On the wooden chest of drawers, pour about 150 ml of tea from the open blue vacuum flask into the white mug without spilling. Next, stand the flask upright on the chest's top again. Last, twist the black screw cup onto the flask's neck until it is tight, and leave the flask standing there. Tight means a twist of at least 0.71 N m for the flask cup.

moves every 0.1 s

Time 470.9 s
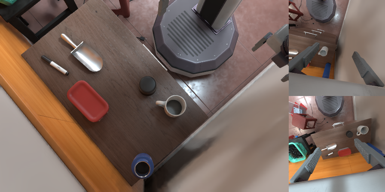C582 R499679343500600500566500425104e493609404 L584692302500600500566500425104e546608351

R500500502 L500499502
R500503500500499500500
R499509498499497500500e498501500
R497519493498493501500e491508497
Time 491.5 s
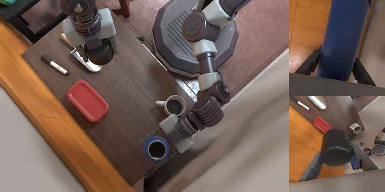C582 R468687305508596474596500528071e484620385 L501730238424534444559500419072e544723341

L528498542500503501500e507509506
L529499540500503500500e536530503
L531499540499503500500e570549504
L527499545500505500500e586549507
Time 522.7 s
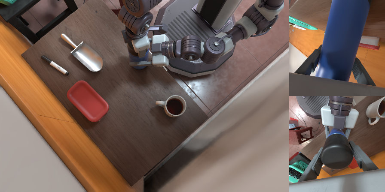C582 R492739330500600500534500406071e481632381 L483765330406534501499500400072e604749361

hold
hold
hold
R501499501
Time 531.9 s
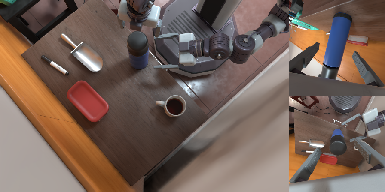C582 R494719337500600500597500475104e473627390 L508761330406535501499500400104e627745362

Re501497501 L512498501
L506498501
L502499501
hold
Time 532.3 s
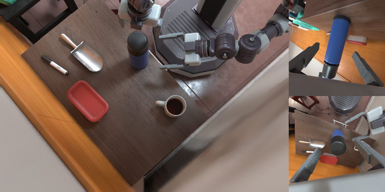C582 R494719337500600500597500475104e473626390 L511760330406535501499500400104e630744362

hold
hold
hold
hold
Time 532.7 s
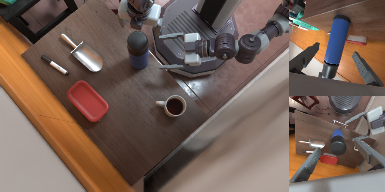C582 R494719337500600500597500475104e473626390 L511760330406534501499500400104e630744362

hold
hold
hold
hold
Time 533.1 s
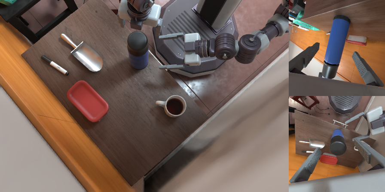C582 R494719337500600500597500475104e473626390 L511760330406535501499500400104e630744362

hold
hold
hold
hold
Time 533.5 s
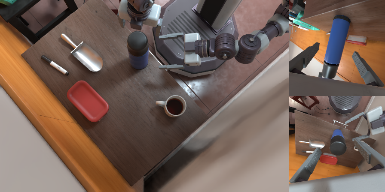C582 R494719337500600500597500475104e473626390 L511760330406535501499500400104e630744362

hold
hold
hold
hold
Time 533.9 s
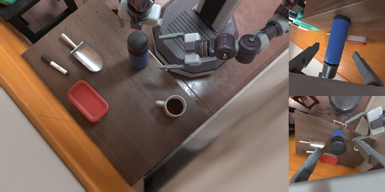C582 R494719337500600500597500475104e473626390 L511760330406535501499500400104e630744362

done
